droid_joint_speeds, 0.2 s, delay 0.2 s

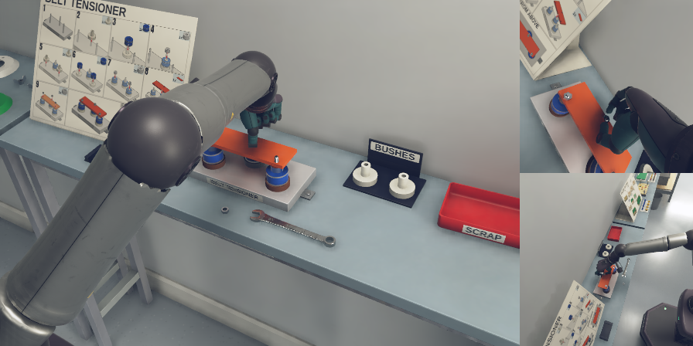R joints 38 44 50 80 -21 38 -22, 664 3 958, -2 -1 -100, 88 48 -2, 10, tips 18 29 107, 18 64 108, 6 44 71, -10 40 62, -22 40 56. Torso joints 607. Base. Camera -100 -523 1641, 64 43 -64, 52 -85 -6

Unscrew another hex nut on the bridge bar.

[-1.28, -0.08, -1.28, -0.10, -0.66, 0.53, 2.39, 0.90, 0.000, 0.000, 0.000, 0.000, 0.000, 0.000, 0.000, 0.000, 0.000, 0.000, 0.000, 0.005, 0.000, 0.000, 0.000, -0.003, 0.000, 0.000, 0.00]
